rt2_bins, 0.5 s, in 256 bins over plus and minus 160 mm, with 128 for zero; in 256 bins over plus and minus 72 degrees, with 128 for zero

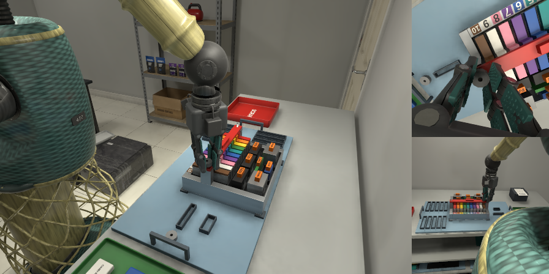R 657 -121 1011, 0 1 -100, 81 58 0, 21. Base. Camera 784 -605 1372, -22 83 -51, 97 25 -1

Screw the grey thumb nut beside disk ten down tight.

0 128 127 128 128 128 64 255 128 128 128
